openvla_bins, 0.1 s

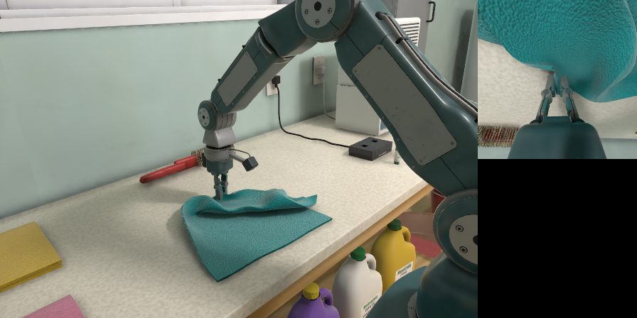R -42 88 875, 4 94 33, -58 29 -76, 4. Base. Camera 405, -5 -93 -35

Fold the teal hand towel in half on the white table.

128 119 118 126 111 121 0 128 128 128
